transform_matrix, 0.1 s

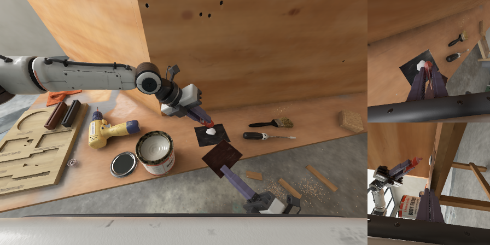R 286 -147 911, 77 64 0, 1 0 -100, 0. L 445 -82 1000, 10 -66 -75, -19 -75 64, 16. Base. Head 0 52. Camera 145 0 1364, 62 0 -78, 0 -100 0
right matrix: 0.642 0.005 0.767 0.286 -0.767 0.001 0.642 -0.147 0.003 -1.000 0.005 0.911; gripper: 0.000
left matrix: 0.978 -0.186 0.097 0.445 -0.077 -0.749 -0.658 -0.082 0.196 0.636 -0.746 1.000; gripper: 0.016
base: 0.000 0.000 0.000
head: 0.000 0.901

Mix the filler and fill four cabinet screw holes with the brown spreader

right matrix: 0.642 -0.003 0.767 0.286 -0.767 0.000 0.642 -0.147 -0.002 -1.000 -0.003 0.923
left matrix: 0.981 -0.155 0.114 0.444 -0.045 -0.760 -0.648 -0.074 0.186 0.631 -0.753 1.003; gripper: 0.014
